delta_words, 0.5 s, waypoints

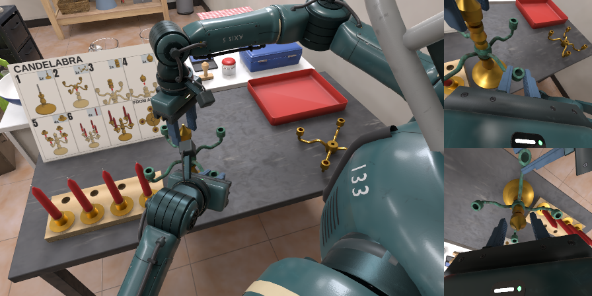R -98 414 463, 0 100 1, -51 1 -86, 49. L -31 473 380, 25 57 78, 95 0 -31, 23. Base. Camera 635, -2 71 70, 100 3 0

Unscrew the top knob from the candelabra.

R right 1 near 1 close 15 L right 0 tipaway 0 close 23
